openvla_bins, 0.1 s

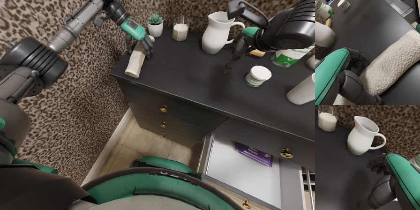R 241 -155 402, -9 35 93, 41 -84 36, 83, tips 15 -2 125, 21 95 126, 4 95 126, -13 96 122, -27 94 107. L -87 -250 574, 3 47 88, -95 -27 18, 80, tips 15 1 124, 21 -94 125, 4 -94 125, -13 -95 122, -27 -94 107. Base. Head 12 52. Camera 1252, -3 -49 -87

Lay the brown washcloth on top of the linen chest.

128 128 128 128 128 128 219 128 128 128 128 128 128 128 128 128 128 128 128 128 128 128 128 124 121 127 127 126 221 128 129 128 128 128 128 128 128 128 128 128 128 127 127 128 128 128 128 128 128
